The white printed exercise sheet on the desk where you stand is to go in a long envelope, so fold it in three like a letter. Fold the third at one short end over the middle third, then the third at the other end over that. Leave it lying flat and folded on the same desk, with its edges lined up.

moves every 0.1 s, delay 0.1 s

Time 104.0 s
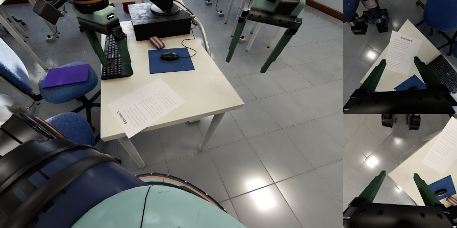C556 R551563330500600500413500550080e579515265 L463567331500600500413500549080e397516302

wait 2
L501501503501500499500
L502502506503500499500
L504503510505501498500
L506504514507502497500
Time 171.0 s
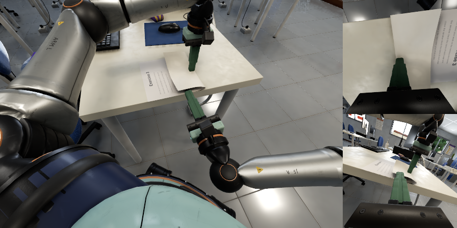C556 R514581323474501597595481526000e598565261 L518589359500600500404500473000e452539336

R501499501495500517500
R501499501496501517500
R501499501496501517500
R501499501495500517500
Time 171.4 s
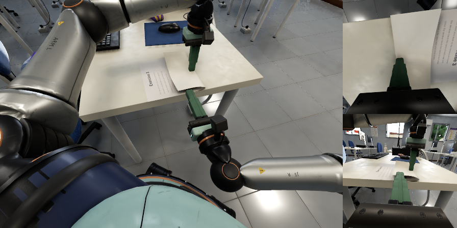C556 R514581323475501597596508525000e599571258 L518589359500600500404500473000e452539336

R501499501495500517500
R501499501496500516500
R501499501497500510500
R501500500499500503500
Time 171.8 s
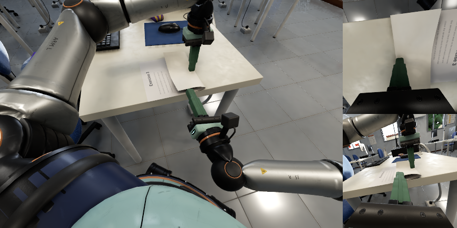C556 R514580323474501597592531524000e600575256 L518589359500600500404500473000e452539336

hold
hold
R500500501500500501500
R500500501498500507500
R501499501496500513500e500506496
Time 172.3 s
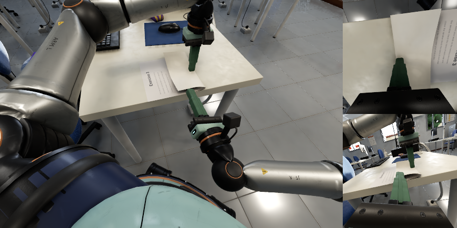C556 R514580323474501597591533524000e600577255 L518589359500600500404500473000e452539336

R501499501495500516500
R501499501495500517500
R501500502495500517500
R501499502495500517500
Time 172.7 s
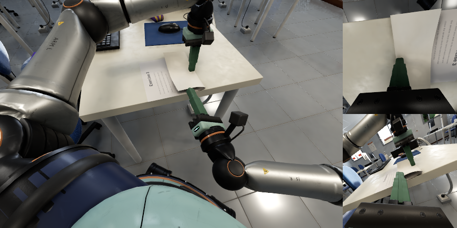C556 R515580323474502597580556521000e600581252 L518589359500600500404500473000e452540336

R502499502495500517500
R501499501496500517500
R501499501496501517500
R501499502495501517500
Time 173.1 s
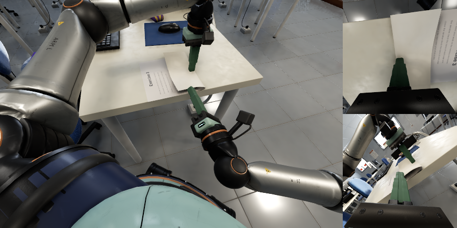C556 R515580324474501597563576516000e599586249 L518589359500600500404500473000e452540336

R501499502495500517500e498507496
R501499502495500517500
R501499502495500517500
R501499503495500517500
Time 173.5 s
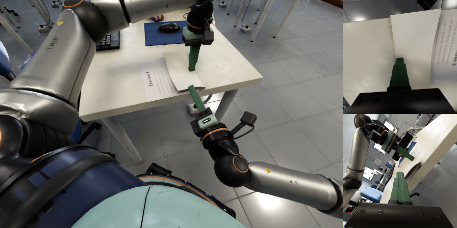C556 R516579325474502597541591509000e598590247 L518589359500600500404500473000e452539336

R501499503495500517500
R501499503495500517500
R501499505496500517500
R501499509496500516500
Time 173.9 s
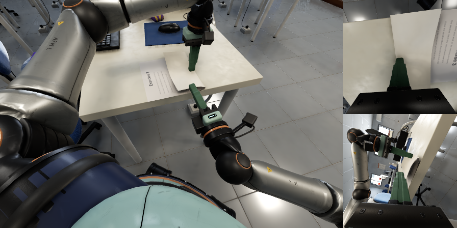C556 R516578326473502596516599502000e596594244 L518589359500600500404500473000e452539336

R501499522497500512500
R502500536498500506500
R502501545499500502500
R501502547e491488521
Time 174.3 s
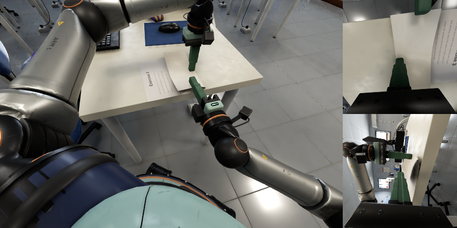C556 R516578338473502596501600498000e593594249 L518589359500600500404500473000e452539336

R502510537
R503518523
R503519511
R501513504
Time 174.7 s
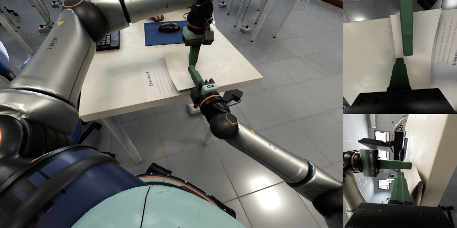C556 R518583352473502596500600498000e590594252 L518589359500600500404500473000e452539336

R501508501
hold
hold
hold
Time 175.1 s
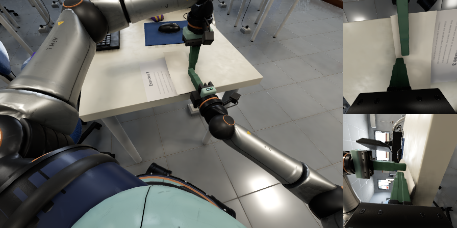C556 R518585352473502596501600498000e589595251 L518589359500600500404500473000e452539336

hold
hold
R501500500
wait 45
R500501500
R500502500
hold
hold
